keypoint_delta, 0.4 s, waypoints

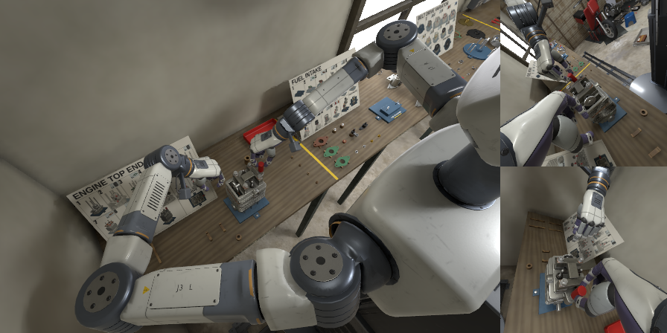R 36 715 468, 0 99 -14, -100 0 1, 7, tips 15 31 124, 16 62 126, 6 44 68, -10 41 60, -21 40 54. L -128 721 386, 0 100 0, -89 0 -46, 13, tips 16 -26 124, 21 -67 126, 6 -43 74, -9 -40 66, -22 -40 60. Base. Camera 950, 0 84 54, 100 0 0

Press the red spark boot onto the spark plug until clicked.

R501496499492499501506499501t500505499i500495498m500500500r500500500l500500500 L500500500504500502496500498t500501500i500501499m500500500r500500500l500500500 B500500500
